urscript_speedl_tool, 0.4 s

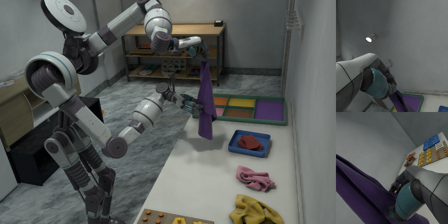R 125 742 1518, 96 26 -13, -13 0 -99, 36, tips 22 30 153, 30 86 154, 5 87 155. L 150 474 1515, 53 82 24, -75 58 -33, 0, tips 24 -57 151, 30 -67 153, 6 -65 155. Base. Camera 1024, -3 45 89, 100 7 0

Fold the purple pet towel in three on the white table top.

speedl(in_tool([0.000, 0.000, 0.000, 0.00, 0.00, 0.00]), a=5) # right
rq_move(178) # right
set_thumb([0.000, 0.000, 0.000]) # right
set_index([0.000, 0.000, 0.000]) # right
set_middle([0.000, 0.000, 0.000]) # right
speedl(in_tool([0.000, 0.000, 0.000, 0.00, 0.00, 0.00]), a=5) # left
rq_move(255) # left
set_thumb([0.000, 0.000, 0.000]) # left
set_index([0.000, 0.000, 0.000]) # left
set_middle([0.000, 0.000, 0.000]) # left
set_base([0.000, 0.000, 0.000])
